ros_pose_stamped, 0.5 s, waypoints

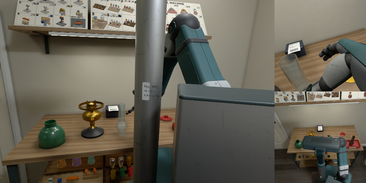R 527 357 170, 16 75 -64, 98 -20 0, 86, tips 16 -4 124, 22 97 125, 4 97 125. Camera -349 129 504, 95 21 -23, 22 -97 2
pose: {position: {x: 0.5269, y: 0.3571, z: 0.1699}, orientation: {x: -0.702, y: -0.573, z: -0.329, w: 0.266}}
gripper: {position: 0.0860}
thumb: {thumb_x: 0.0156, thumb_y: -0.0037, thumb_z: 0.1243}
index: {index_x: 0.0216, index_y: 0.0975, index_z: 0.1250}
middle: {middle_x: 0.0042, middle_y: 0.0973, middle_z: 0.1253}

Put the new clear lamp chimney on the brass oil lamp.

pose: {position: {x: 0.5189, y: 0.3603, z: 0.1696}, orientation: {x: -0.699, y: -0.576, z: -0.328, w: 0.268}}
gripper: {position: 0.0845}
thumb: {thumb_x: 0.0156, thumb_y: -0.0007, thumb_z: 0.1242}
index: {index_x: 0.0211, index_y: 0.0941, index_z: 0.1249}
middle: {middle_x: 0.0042, middle_y: 0.0948, middle_z: 0.1253}
